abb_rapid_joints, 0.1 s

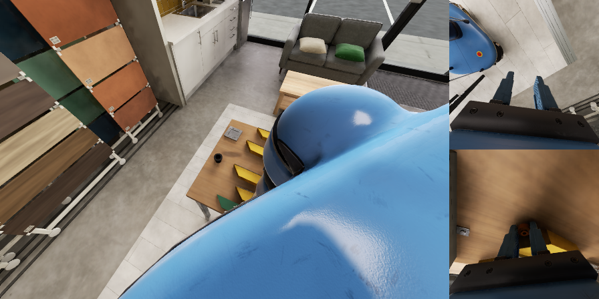R joints 75 -1 96 12 -84 -48, 228 -586 19, 25 -13 -96, 46 89 -1, 24. L joints 88 -6 105 0 -99 -110, 90 532 31, 0 0 -100, 38 93 0, 40. Torso joints 758. Base. Camera 83 -46 854, 41 -36 -84, -66 -75 0
T_ROB_R: MoveAbsJ [74.7,-0.6,95.6,11.8,-83.8,-47.6], vmax, fine, tool0;
T_ROB_R: g_MoveTo 23.9;
T_ROB_L: MoveAbsJ [88.1,-6.4,105.3,0.0,-98.9,-110.3], vmax, fine, tool0;
T_ROB_L: g_MoveTo 40.1;
Set_torso [757.7];
Set_base [0.0,0.0,0.0];

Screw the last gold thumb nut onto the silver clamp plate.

T_ROB_R: MoveAbsJ [75.2,-1.0,99.3,11.8,-87.0,-47.4], vmax, fine, tool0;
T_ROB_R: g_MoveTo 0.0;
Set_base [0.1,0.1,0.0];
